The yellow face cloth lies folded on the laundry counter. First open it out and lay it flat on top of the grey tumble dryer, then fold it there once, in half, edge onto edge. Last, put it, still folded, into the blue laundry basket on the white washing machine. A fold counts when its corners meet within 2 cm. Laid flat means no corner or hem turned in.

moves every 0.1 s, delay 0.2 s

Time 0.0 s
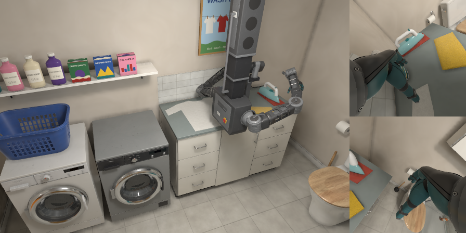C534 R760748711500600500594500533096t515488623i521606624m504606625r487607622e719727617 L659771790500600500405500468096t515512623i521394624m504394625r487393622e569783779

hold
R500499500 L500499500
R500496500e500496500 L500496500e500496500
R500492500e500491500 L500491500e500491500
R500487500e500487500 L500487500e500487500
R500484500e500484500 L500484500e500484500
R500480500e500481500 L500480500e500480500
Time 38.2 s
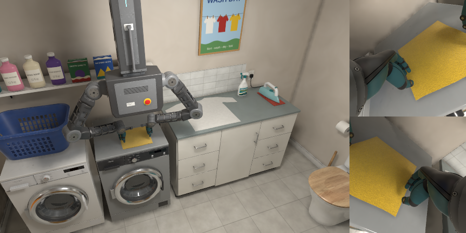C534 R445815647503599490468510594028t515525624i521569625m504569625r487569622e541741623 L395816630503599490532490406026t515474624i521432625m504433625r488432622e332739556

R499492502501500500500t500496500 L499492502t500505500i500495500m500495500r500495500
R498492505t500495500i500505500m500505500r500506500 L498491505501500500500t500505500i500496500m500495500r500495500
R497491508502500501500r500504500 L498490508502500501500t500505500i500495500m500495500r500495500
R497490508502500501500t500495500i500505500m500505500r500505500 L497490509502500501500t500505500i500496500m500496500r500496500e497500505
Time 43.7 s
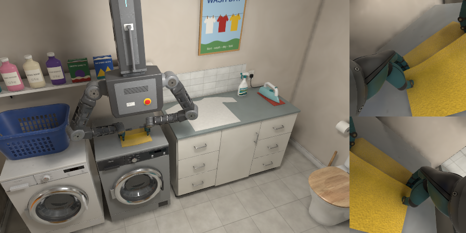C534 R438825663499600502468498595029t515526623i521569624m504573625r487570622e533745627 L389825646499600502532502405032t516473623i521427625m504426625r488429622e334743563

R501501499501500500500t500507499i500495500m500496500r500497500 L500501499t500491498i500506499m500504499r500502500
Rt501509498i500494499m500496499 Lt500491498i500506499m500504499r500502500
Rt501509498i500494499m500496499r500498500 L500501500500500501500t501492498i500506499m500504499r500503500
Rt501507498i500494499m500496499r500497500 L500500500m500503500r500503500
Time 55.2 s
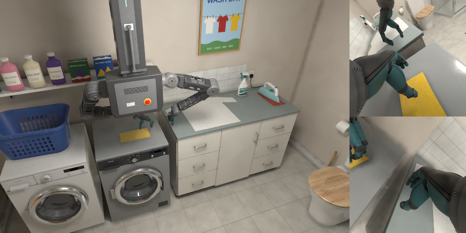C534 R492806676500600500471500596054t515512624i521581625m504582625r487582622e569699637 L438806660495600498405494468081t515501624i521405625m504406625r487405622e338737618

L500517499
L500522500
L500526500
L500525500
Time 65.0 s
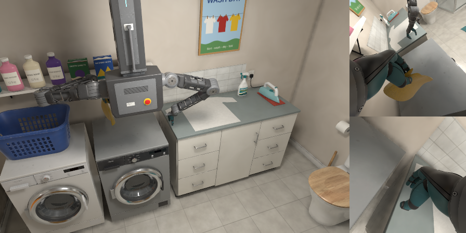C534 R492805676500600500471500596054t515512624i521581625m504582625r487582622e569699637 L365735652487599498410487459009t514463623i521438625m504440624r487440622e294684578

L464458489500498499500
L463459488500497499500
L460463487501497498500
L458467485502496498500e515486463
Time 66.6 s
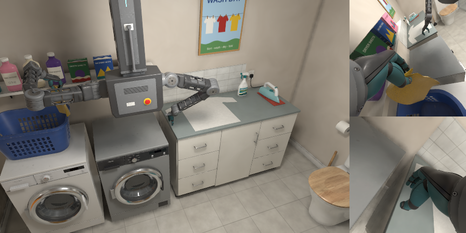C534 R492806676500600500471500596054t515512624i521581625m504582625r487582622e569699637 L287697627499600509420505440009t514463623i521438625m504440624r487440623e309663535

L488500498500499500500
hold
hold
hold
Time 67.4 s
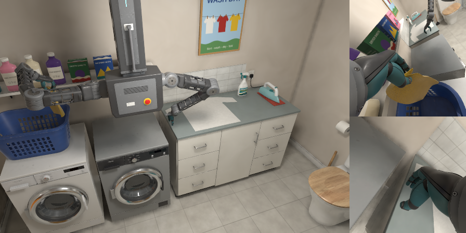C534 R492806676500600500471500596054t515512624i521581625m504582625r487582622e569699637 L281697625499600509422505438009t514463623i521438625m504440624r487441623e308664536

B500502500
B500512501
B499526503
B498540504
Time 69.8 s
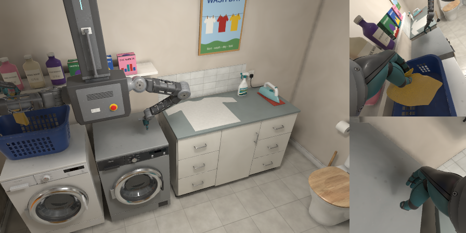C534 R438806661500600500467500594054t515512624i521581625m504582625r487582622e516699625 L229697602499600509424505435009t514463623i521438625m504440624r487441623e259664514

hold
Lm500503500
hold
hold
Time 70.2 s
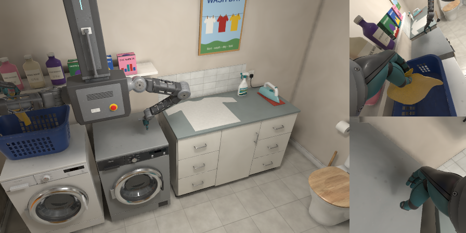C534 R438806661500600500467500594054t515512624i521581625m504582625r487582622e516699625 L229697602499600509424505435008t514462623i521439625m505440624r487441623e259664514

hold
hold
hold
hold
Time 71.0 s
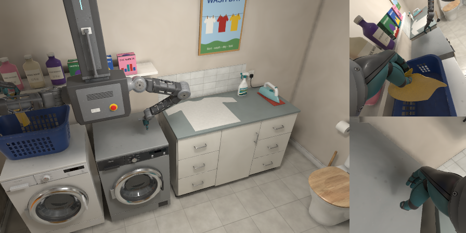C534 R438806661500600500467500594054t515512624i521581625m504582625r487582622e516699625 L229697602499600509424505435008t514462623i521440625m505440625r487443622e259664514

hold
hold
hold
hold
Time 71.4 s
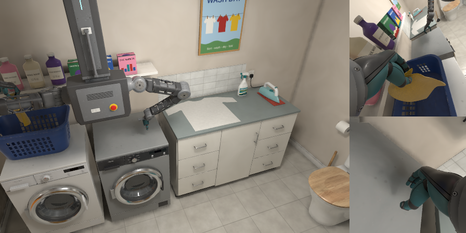C534 R438806661500600500467500594054t515512624i521581625m504582625r487582622e516699625 L229697602499600509424505435008t514462623i521440625m505440625r487443622e259664514

hold
hold
hold
hold
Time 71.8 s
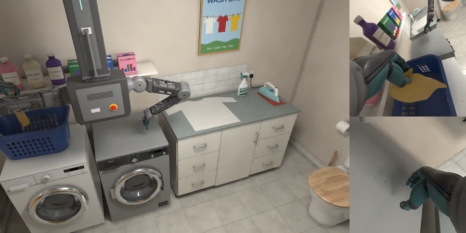C534 R438806661500600500467500594054t515512624i521581625m504582625r487582622e516699625 L229697602499600509424505435008t514462623i521440625m505440625r487443622e259664514

hold
hold
hold
hold
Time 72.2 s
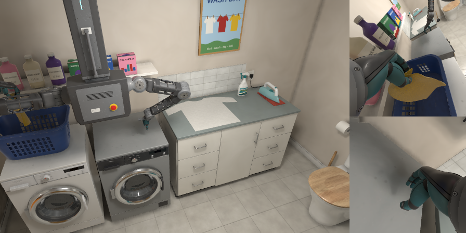C534 R438806661500600500467500594054t515512624i521581625m504582625r487582622e516699625 L229697602499600509424505435008t514462623i521440625m505440625r487443622e259664514

hold
hold
hold
hold
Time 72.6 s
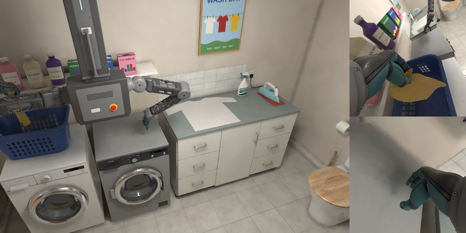C534 R438806661500600500467500594054t515512624i521581625m504582625r487582622e516699625 L229697602499600509424505435008t514462623i521440625m505440625r487443622e259664514

hold
hold
hold
hold
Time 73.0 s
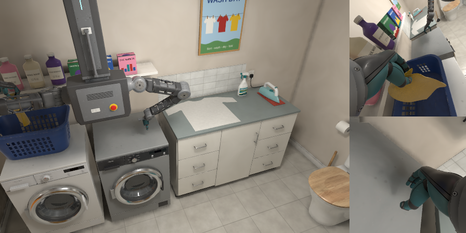C534 R438806661500600500467500594054t515512624i521581625m504582625r487582622e516699625 L229697602499600509424505435008t514462623i521440625m505440625r487443622e259664514

hold
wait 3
L495505503499498500500
L488510506498496500500
L481517509498494500500
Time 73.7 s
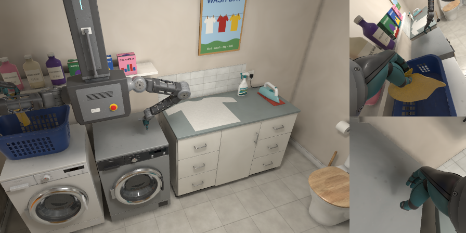C534 R438806661500600500467500594054t515512624i521581625m504582625r487582622e516699625 L229697602499600509424505435008t514462623i521440625m505440625r487443622e259664514

L475522510497492500500
L472528511497491500500
L471534510497490501500
L470540508496490501500
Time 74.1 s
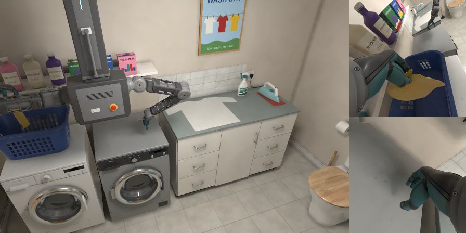C534 R438806661500600500467500594054t515512624i521581625m504582625r487582622e516699625 L220705605499600505431503428008t514462623i521440625m505440625r487443622e255665520

L469544506496490500500t503490497
L470547505497490500500
L471548504497491501500
L475548502497494502500i499507498
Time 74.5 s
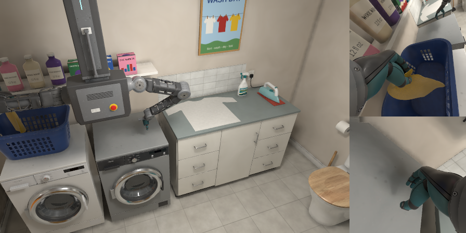C534 R438806661500600500467500594054t515512624i521581625m504582625r487582622e516699625 L207722608499600500442499419008t513462623i521440625m505440625r487443622e251669528

L480548499497497503500r500502499
L483549495497499504500
L485549495497500504500
L486549495497500504500m500503499
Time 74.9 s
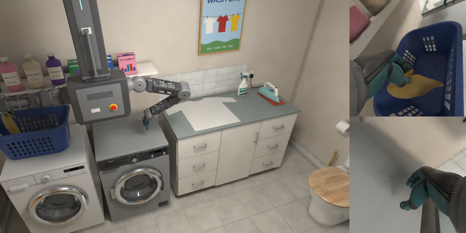C534 R438806661500600500467500594054t515512624i521581625m504582625r487582622e516699625 L197743608497600495448494415008t513463623i521440625m504440625r487443622e247673536

L488549496497500503500i500507498
L494548498498500503500t504489497
L502545502498500504500
L513538506499501503500
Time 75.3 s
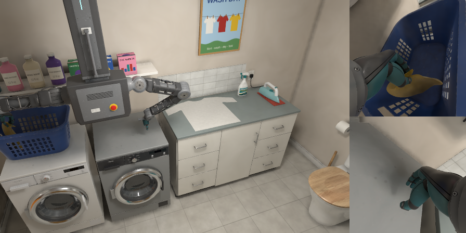C534 R438806661500600500467500594054t515512624i521581625m504582625r487582622e516699625 L191763606493599491449488415008t513463623i521440625m504441625r487443622e245680545

L522531512500503501500i499507498m500503499r500502500
L530523517500505499500t503488496i499508498
L536518520501507498500
L537520518501509498500m500504499
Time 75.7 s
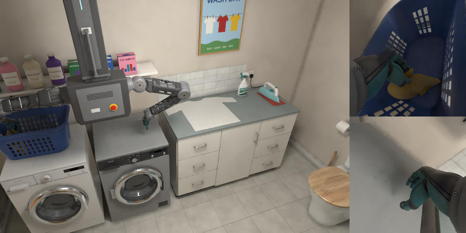C534 R438806661500600500467500594054t515512624i521581625m504582625r487582622e516699625 L197779610490599490447486417008t513463623i521440625m504441625r487444622e245684547

L535526515501512498500
L533530514501515498500r500502500
L532532512501516498500t503487496e500516520
L531533511501516499500i500508497
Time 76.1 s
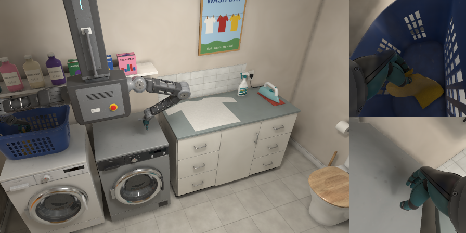C534 R438806661500600500467500594054t515512624i521581625m504582625r487582622e516699625 L212788617491599492434489425007t513463624i521441625m504442625r487444622e245688551

L530532512501516499500
L529530509501515498500
L527525508501514498500
L524520506501513498500m500504498
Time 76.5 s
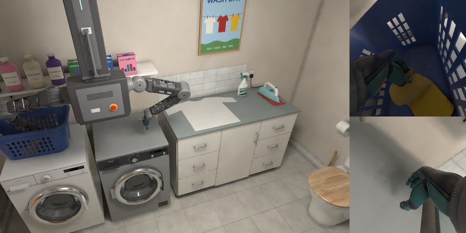C534 R438806661500600500467500594054t515512624i521581625m504582625r487582622e516699625 L224800622492600495420491440006t514462624i521441625m504442625r487446622e245694557

L523518506501513498500
L522517506500513497500
L522516506500512497500
L519515505500511497500
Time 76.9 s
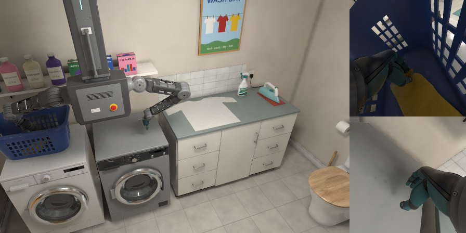C534 R438806661500600500467500594054t515512624i521581625m504582625r487582622e516699625 L235811625495600499409495459006t515462624i521440625m504442625r487446622e248702565

L516512503500509498500m500503499
L512507503500506499500t501491497i499508498
L507503502t500492497i499507498m500502499
L505502501t500495498i499506498m500501499r500499500
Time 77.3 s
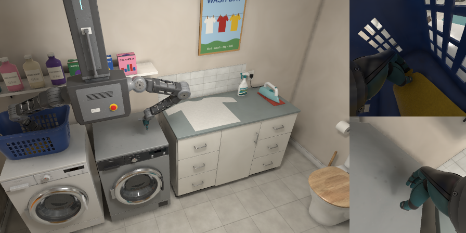C534 R438806661500600500467500594054t515512624i521581625m504582625r487582622e516699625 L243816627498600499404498473006t516461624i521440625m504442625r487446622e250707569

L504501501t500502500i500501499m500497500r500494500
L504500501t499507501i500497500m500495500r500492499
L504500502t500509501i500495500m500493500r501491499
L504499502t500510500i500494500m500494500r500492500e499497502
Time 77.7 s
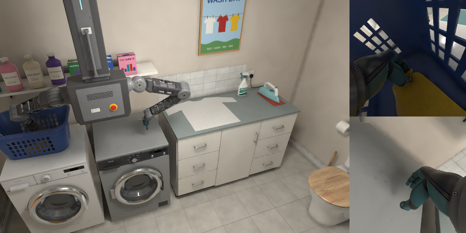C534 R438806661500600500467500594054t515512624i521581625m504582625r487582622e516699625 L245817628498600499403498474009t515464624i521439625m504440625r487443622e250707569

L504498501t500508500i500495500m500495500r500494500e498496501
L503496501i500496500m500496500r500494500e498495498
L503495500t500504500i500496500m500495500r500494500e498495497
L503493501t500503500i500496500m500495500
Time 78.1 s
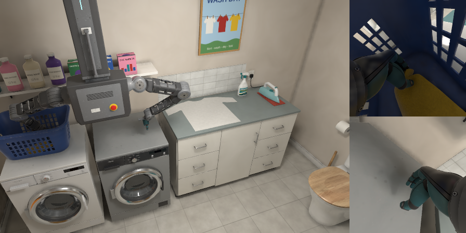C534 R438806661500600500467500594054t515512624i521581625m504582625r487582622e516699625 L247816628498600499403498474027t515475624i521433625m504433625r487433621e250705570

L502492501t500504500i500495500m500495500r500495500
L501491500501500500500t500504500i500496500m500496500r500496500
L498489499t500505500i500495500m500495500r500495500
L490482497502500501500t500504500i500496500m500496500r500496500
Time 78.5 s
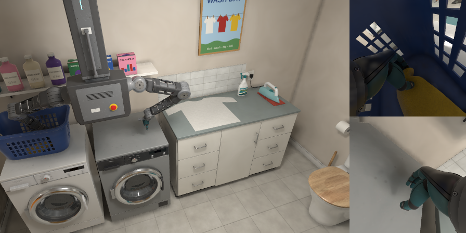C534 R438806661500600500467500594054t515512624i521581625m504582625r487582622e516699625 L248813629498600499403498474037t515479624i521427625m504427625r487427621e249703568

L483476495504500502500t500505500i500495500m500495500r500495500
L476471493505500502500t500505500i500496500m500496500r500496500
L475470493505500502500t500505500i500495500m500495500r500495500
L476470494505501502500t500505500i500496500m500496500r500496500
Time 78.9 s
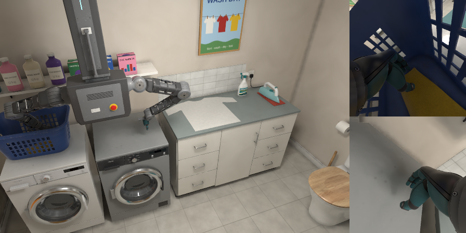C534 R438806661500600500467500594054t515512624i521581625m504582625r487582622e516699625 L244807628496600503403497474046t515483624i521423625m504423625r487422621e247699563

L476471493504501503500t500505500i500496500m500496500r500495500
L480477494503500502500t500503500i500497500r500497500
L485483496503500501500
L493491498
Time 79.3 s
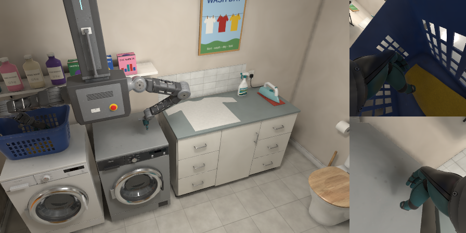C534 R438806661500600500467500594054t515512624i521581625m504582625r487582622e516699625 L233793624492599510403495475058t515490624i521417626m504417625r487416621e245690554

hold
hold
hold
hold
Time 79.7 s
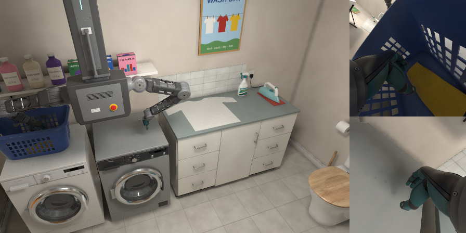C534 R438806661500600500467500594054t515512624i521581625m504582625r487582622e516699625 L230790624492599512403495474060t515490624i521416626m504416625r487415621e245689553

hold
L502501503499502501500
L504502506499505501500
L507504511498510501500
L509506514497513501500
L512507517497516501500
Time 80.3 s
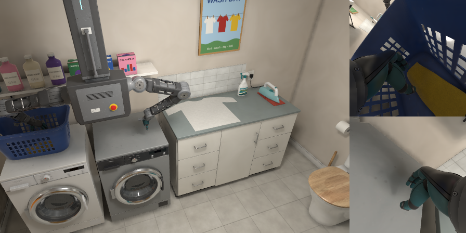C534 R438806661500600500467500594054t515512624i521581625m504582625r487582622e516699625 L231790625491599512402494479060t515490624i521416626m504416625r487415621e245691556

L512507517497517501500e503509527
L512507518496517501500
L512507519496517502500
L514508518496518502500
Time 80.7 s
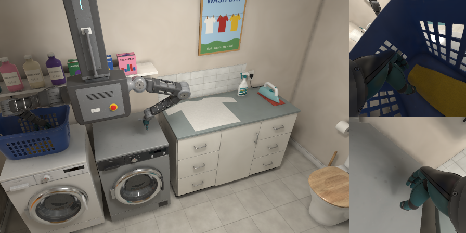C534 R438806661500600500467500594054t515512624i521581625m504582625r487582622e516699625 L236793632493599509400492503060t515490624i521416626m504416625r487415621e246695568

L513507518497518501500
L512506517497517501500
L511506515497515501500
L508505512497511501500
